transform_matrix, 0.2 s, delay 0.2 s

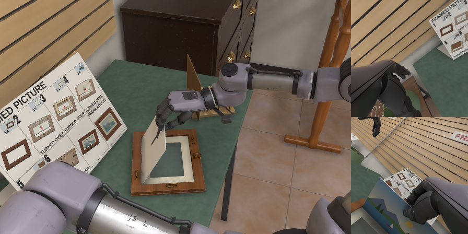R 553 -144 988, 56 26 -79, 65 45 61, 0, tips 15 40 124, 21 54 125, 5 51 126, -11 50 121, -28 49 110. L 592 425 1119, 0 0 -100, -100 0 0, 96, tips 15 12 123, 26 -105 124, 5 -106 125, -16 -106 122, -40 -102 103. Camera 247 604 1667, 26 -74 -62, -94 -33 -1
right matrix: -0.512 0.653 0.559 0.553 0.855 0.452 0.255 -0.144 -0.086 0.608 -0.789 0.988; gripper: 0.000; thumb: 0.015 0.040 0.124; index: 0.021 0.054 0.125; middle: 0.005 0.051 0.126; ring: -0.011 0.050 0.121; little: -0.028 0.049 0.110
left matrix: 0.000 -1.000 0.000 0.592 -1.000 0.000 0.000 0.425 0.000 0.000 -1.000 1.119; gripper: 0.096; thumb: 0.015 0.012 0.123; index: 0.026 -0.105 0.124; middle: 0.005 -0.106 0.125; ring: -0.016 -0.106 0.122; little: -0.040 -0.102 0.103

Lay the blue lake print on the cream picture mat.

right matrix: -0.511 0.649 0.564 0.553 0.854 0.457 0.248 -0.143 -0.096 0.608 -0.788 0.987; thumb: 0.016 0.049 0.121; index: 0.021 0.050 0.123; middle: 0.005 0.046 0.124; little: -0.028 0.049 0.109
left matrix: 0.000 -1.000 0.000 0.593 -1.000 0.000 0.000 0.425 0.000 0.000 -1.000 1.119
